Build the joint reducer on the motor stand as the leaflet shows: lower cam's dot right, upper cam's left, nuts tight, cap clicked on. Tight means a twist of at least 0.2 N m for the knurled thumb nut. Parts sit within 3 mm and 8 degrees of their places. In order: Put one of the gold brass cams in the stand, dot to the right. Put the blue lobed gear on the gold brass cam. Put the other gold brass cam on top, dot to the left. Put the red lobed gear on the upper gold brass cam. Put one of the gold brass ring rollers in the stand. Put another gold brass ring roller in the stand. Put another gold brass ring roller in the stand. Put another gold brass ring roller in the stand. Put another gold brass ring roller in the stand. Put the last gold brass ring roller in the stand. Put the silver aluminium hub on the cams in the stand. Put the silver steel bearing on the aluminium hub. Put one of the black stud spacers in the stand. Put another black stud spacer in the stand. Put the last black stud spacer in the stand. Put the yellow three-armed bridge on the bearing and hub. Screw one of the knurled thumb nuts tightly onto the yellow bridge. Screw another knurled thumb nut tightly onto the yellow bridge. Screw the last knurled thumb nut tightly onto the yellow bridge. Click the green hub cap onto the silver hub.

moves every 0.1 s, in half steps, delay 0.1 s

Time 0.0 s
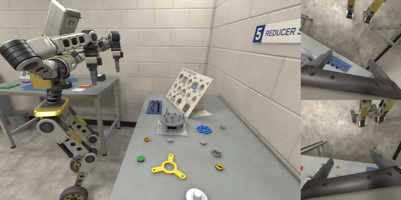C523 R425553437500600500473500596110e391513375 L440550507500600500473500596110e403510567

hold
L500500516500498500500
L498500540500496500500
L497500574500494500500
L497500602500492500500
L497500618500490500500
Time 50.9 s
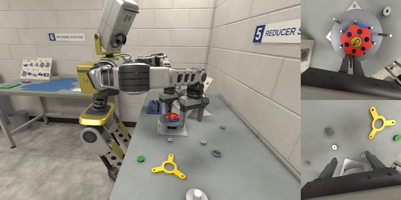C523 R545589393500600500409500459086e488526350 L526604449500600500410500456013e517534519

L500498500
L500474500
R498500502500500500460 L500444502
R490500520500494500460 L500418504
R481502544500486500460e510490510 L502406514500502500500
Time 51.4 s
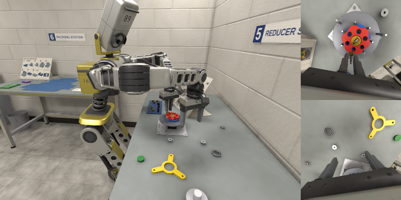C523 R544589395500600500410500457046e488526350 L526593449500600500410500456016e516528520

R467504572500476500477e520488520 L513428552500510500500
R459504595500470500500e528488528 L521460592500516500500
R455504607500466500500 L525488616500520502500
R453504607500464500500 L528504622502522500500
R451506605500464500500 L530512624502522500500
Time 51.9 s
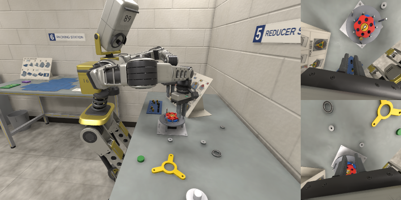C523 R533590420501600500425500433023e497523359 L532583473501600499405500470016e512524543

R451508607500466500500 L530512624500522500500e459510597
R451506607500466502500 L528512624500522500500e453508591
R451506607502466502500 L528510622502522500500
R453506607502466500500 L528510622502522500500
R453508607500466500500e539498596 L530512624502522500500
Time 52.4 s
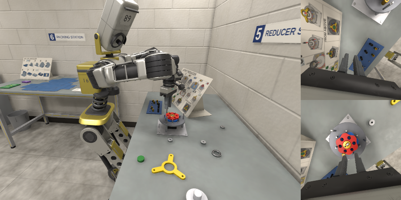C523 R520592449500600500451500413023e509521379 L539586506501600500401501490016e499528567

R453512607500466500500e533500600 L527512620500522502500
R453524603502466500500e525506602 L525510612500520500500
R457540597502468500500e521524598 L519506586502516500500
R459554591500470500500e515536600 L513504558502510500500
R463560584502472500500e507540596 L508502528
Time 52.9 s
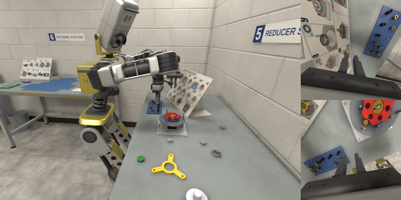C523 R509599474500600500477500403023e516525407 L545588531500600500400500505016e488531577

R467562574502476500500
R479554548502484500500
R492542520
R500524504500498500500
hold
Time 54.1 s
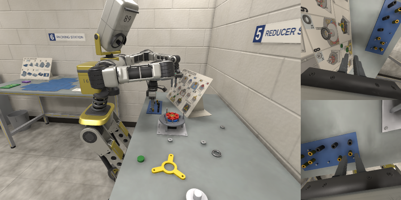C523 R503615487500600500493500400023e516534421 L545589533500600500400500506016e488531578

R500524500
R500520502
R500512502
hold
hold
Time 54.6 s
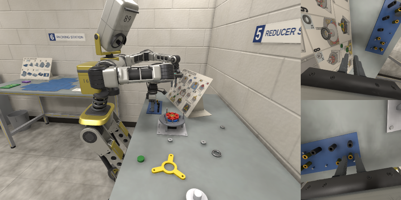C523 R503618487500600500492500400023e516537422 L545589533500600500400500506016e488531578

R498500500500500500483
hold
R500500500
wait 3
R500478498
R504454490 L498502498500502500507
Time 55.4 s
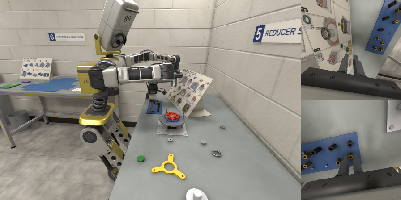C523 R502618487500600500492500400013e516536421 L545589533500600500400500506016e488531578

R512438466 L484510492500510500500
R521432438500502500500 L466522484500518500500
R527434420 L446538475500526500500
R531438410500502502500 L430550469500534500500
R531442406 L420556465500540500500
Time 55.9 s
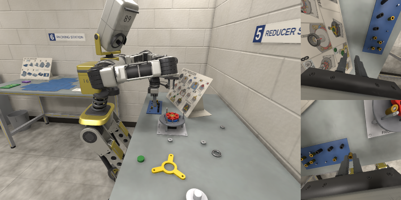C523 R507601473500600501491501400013e516525401 L536595529500600500402500522023e484534580

R533448404498502500500 L418556463500542500500e484514512
R533458402498502500500 L422554463500540500500e490512508
R533474400498502500500 L430552469500534502500e496514504
R529502414 L454544479500522502500
R521526438500502500500 L480534488498512500500
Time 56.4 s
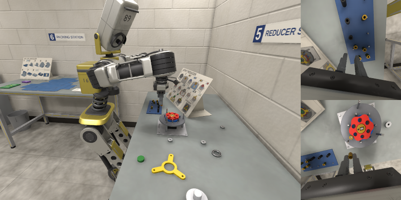C523 R517590445500600500490500401013e507521374 L515610520500600500417500555023e483539582

R512538468 L494520498
R504536488
R500520498498500500500
R500506500 L500500500
hold
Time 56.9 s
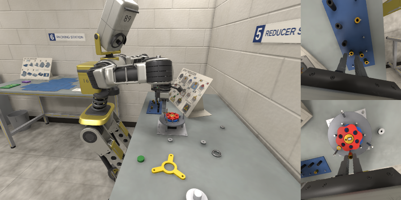C523 R518597440500600500489500401013e506525371 L514613519500600499418501557023e482540582

hold
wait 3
R502508502 L498510500502500500500
R504514502 L498520500
R502514502 L500524500
R500512500 L500520500500500500483
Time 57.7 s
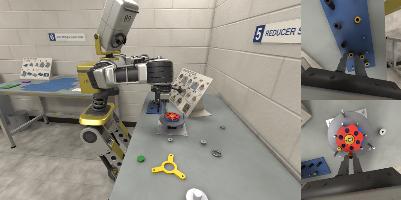C523 R519599441500600500489500401013e507526372 L514616519500600500418500557023e483541581

R500514500 L500512500
R500520500e502504502
R500522500e502502502
R502518502
R502510500
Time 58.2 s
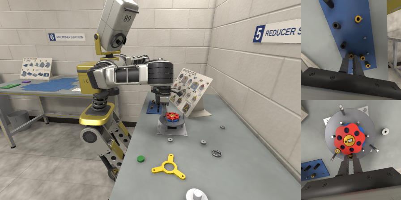C523 R519604441500600500489500401013e508528373 L514617519500600500418500557013e484542581

R500504500
hold
hold
R500502500500500500515
R500502500500500500503
R500490500 L500490500
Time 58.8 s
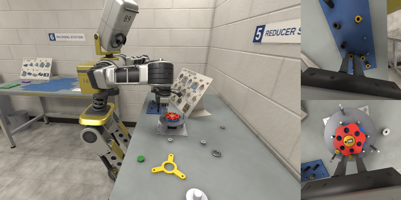C523 R519604441500600500489500401016e508528373 L514617519500600500418500557013e484542581

R500466500 L500464498
R496442488 L508442476
R490428464 L519436440
R481440432 L531442406e581470433
R473470404 L537454390e589472415
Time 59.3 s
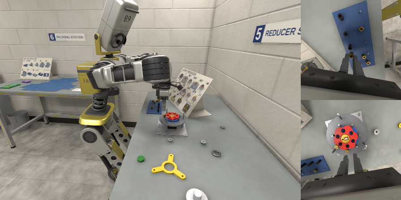C523 R517590433501600500489500401016e500522364 L518604508500600500418500557013e493536574

R467492390 L539460384e583478403
R467498386 L537462382e573482395
R467498388 L537462382e561484393
R467498392 L537462384e549482391
R473500410 L539464384
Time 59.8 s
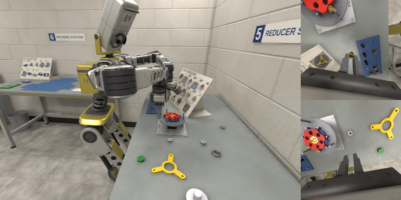C523 R508589403501600501489501401016e472528340 L528593476500600501418499557013e512531545

R481500434 L539468382498502500500
R490500460 L535486390
R496500484 L531510404
L523530434
L512540470500500498500
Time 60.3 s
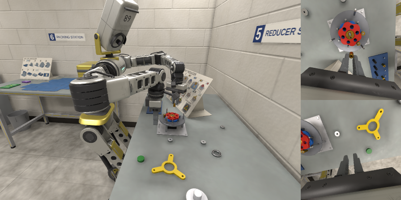C523 R505589393500600500489500401016e461533336 L537593448499600500418499557013e517532517

L504534494
L500516502
hold
L500502502
hold
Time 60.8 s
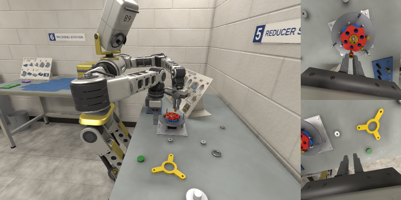C523 R505589393500600500489500401016e462532336 L537597448500600500418500557013e517534516

hold
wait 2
L502506500
L502512500
L500514500
L500512500
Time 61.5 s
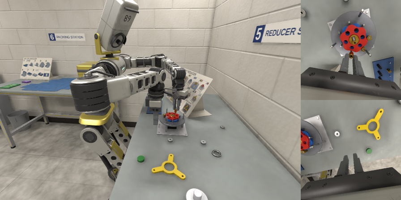C523 R505589393500600500489500401016e462532336 L538599448500600500418500557013e517535516

L500514500
L500518500
L500520500
L500518500
L500512500
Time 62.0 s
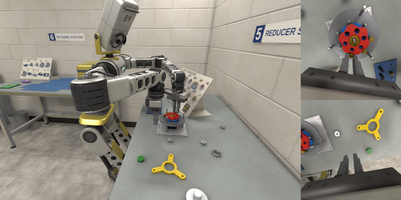C523 R505589393500600500489500401016e462532336 L538603448500600500418500558013e517538516

hold
hold
L502504502500500500514
L502504502500500500503
R502502514500500500507 L500488502
R506502540 L500458500
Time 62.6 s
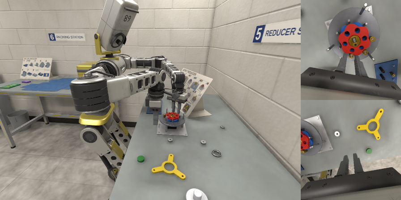C523 R505589395500600500489500401023e463532336 L538603448500600500418500557016e517538516

R511504572 L502438520500496500500
R513506602e607462551 L505434556500490500500
R510508622e621458573 L509450592500484500500
R504508628e619464591 L511476616500480500500
R498510630e611478605 L512494628500478500500
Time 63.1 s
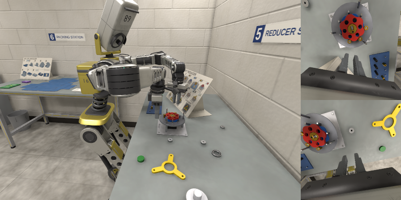C523 R507591422500600499489499401023e491523353 L539589466500600500412500548016e515530534

R494510630e597482613 L512498630500478502500
R492514628e584492623 L512498630500478502500
R492520626e570502627 L512498630500478500500
R494528626e556512627 L512498630502476500500
R494536624502500500500e542520629 L512498630502476500500
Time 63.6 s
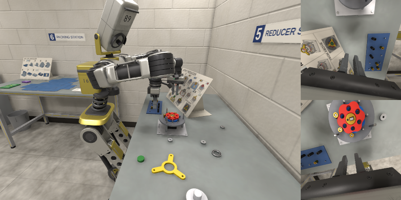C523 R505595453500600499489499401023e513522388 L542589498500600499405501531016e503531562

R496540622 L514498628500478500500
R496542622 L512498624500480500500
R495542620 L509500606502482502500e453500545
R495540616 L507500578502486502500
R497538594 L505498544500492500500
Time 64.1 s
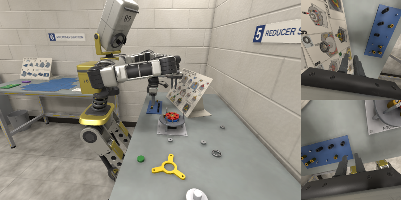C523 R503607489500600499489499401023e516531422 L545588531500600500401500511016e489531577

R499538558 L502500518
R502528526
R504512508
hold
hold
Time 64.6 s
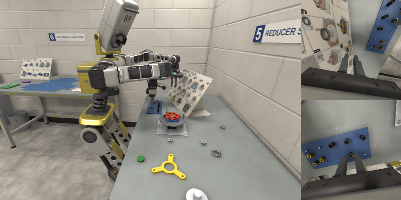C523 R503613498500600500489500401023e514536430 L545588533500600500400500509016e488532578

hold
hold
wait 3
R500512500
R498524500
R498528502
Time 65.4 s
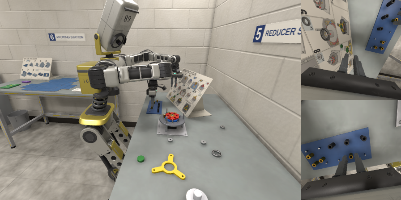C523 R503615498500600500489500401023e514537430 L545588533500600500400500509016e488532578

R500522502
R500512500
hold
hold
R500500500500500500483
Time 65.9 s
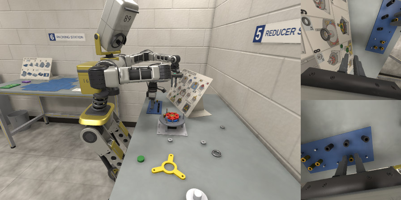C523 R503618498500600500489500401023e514539431 L545588533500600500400500509016e488532578

hold
hold
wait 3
R502474498
R508448488
R526438460
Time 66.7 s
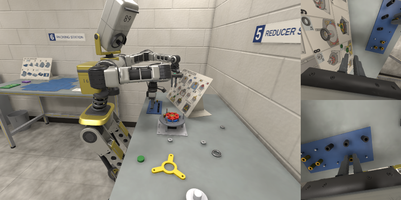C523 R503613497500600500489500401013e514535429 L545588533500600500400500509016e488532578

R547438431 L496502498500500500507
R559442413 L480510492
R561446407 L458522489
R563448407 L432538481
R563448407 L412550475
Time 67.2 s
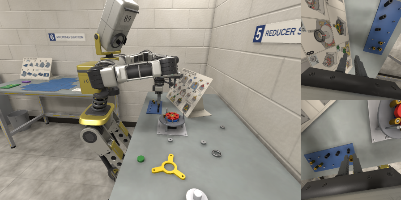C523 R519597474500600501489501401013e516526404 L536593531500600500400500509023e484534581

R565458403 L402554473
R567468401 L400554471
R569480399500498500500 L404554471e476516512
R567492401 L412550473e484512508
R559512411 L440544483
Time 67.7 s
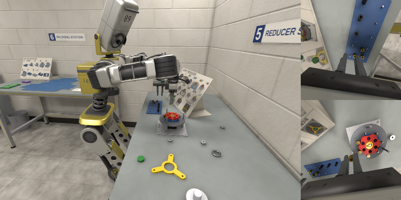C523 R537589448500600501490501400013e511524380 L510608523500600500400500509023e476539585

R547530431 L470536492
R528540462498500500500 L488522496
R510538488
R500524500
hold
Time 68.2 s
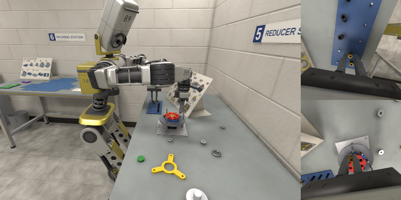C523 R543597438500600500490500400013e509529376 L506613522500600500400500509023e476541585

hold
hold
hold
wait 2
R502506500 L500512502
R502510500 L502524504502500500500
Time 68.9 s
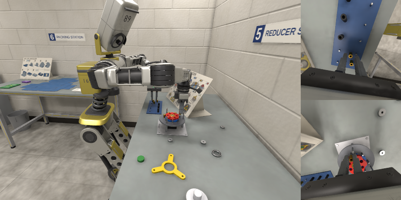C523 R543598438500600500490500400013e510530376 L506614522500600500400500509023e476541585

R502512500 L502526502
R502512500e502498504 L500520500500500500483
R500514502 L500510500
R500518500 L500504500
R500520500
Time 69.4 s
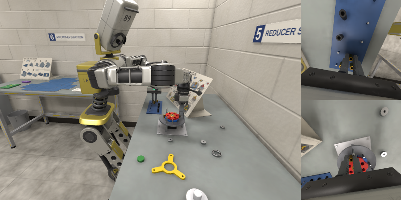C523 R544602438500600500490500400013e510530376 L506618522500600500400500509013e477542585

R500518500
R500512500
hold
hold
R502502500500500500514
R502502500500500500503
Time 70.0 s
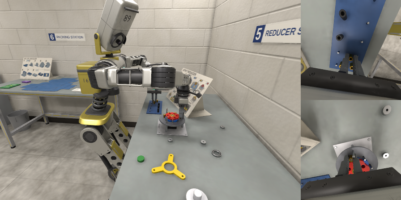C523 R544604438500600500490500400013e510532376 L506618522500600500400500509013e477542585

R500488500 L500490498
R500464500 L502466496
R500436500 L508446472
R500412498 L515444432
R502416476498496504540 L523450402
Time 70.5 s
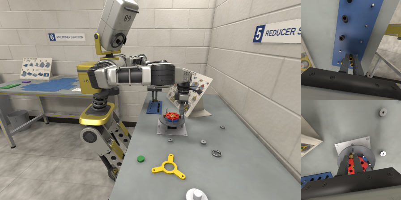C523 R544591438500600500490500400016e509526375 L508608515500600500400500509013e483539581

R505438436494488508500e492484488 L527456390e603476415
R507468404492480512500e471490456 L529460384
R507494386494476514500e467500448 L529462384
R507514380494476514500e469512450 L527462384
R507524380492476516500e471512458 L527462386
